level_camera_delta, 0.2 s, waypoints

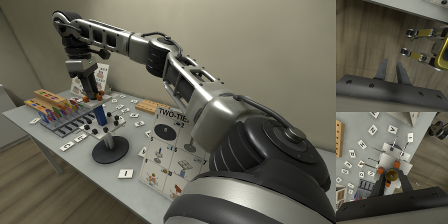R -277 205 452, 0 100 0, 11 0 -99, 37. L -321 195 -35, 9 98 15, 87 0 -49, 26. Base. Head -58 33. Camera 1270, 0 54 84, 100 0 0

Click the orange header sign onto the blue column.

R504487501500500501500
